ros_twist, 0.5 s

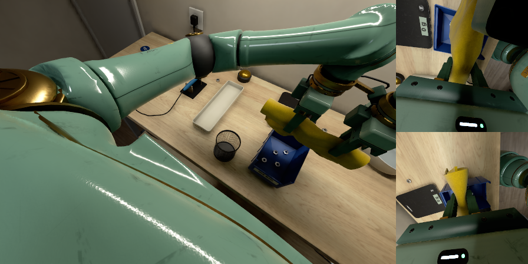R 433 -136 197, -5 0 -100, -100 0 5, 22. L 434 -20 200, -8 0 -100, -100 0 8, 41. Base. Head 38 60. Camera 97 41 544, 39 31 -87, 61 -79 0

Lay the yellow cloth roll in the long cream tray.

right_twist: {linear: {x: 0.000, y: 0.000, z: 0.000}, angular: {x: 0.00, y: 0.00, z: 0.00}}
right_gripper: {position: 0.018}
left_twist: {linear: {x: 0.000, y: 0.000, z: 0.000}, angular: {x: 0.00, y: 0.00, z: 0.00}}
left_gripper: {position: 0.038}
cmd_vel: {linear: {x: -0.002, y: 0.023}, angular: {z: 0.002}}
head: {pan: 0.00, tilt: 0.00}
